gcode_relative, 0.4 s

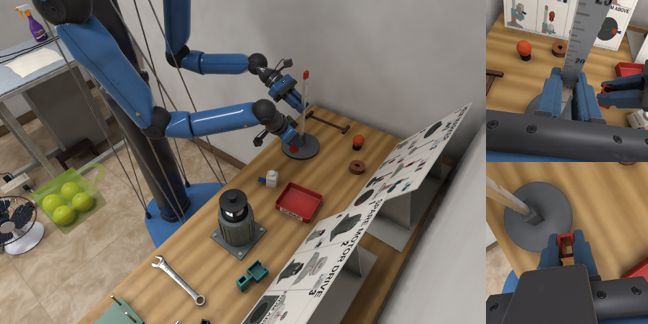R 510 109 114, 32 48 -82, 83 -56 0, 19. L 492 204 192, 86 -19 -47, -21 -98 0, 17. Base. Camera 760 -651 855, -37 58 -72, 88 46 -8

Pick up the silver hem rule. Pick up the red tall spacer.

T1 G91 G1 X0.0 Y0.0 Z0.0 A0.0 B0.0 C0.0 S0.0
T2 G91 G1 X0.9 Y0.3 Z-14.5 A0.0 B0.0 C0.0 S0.0
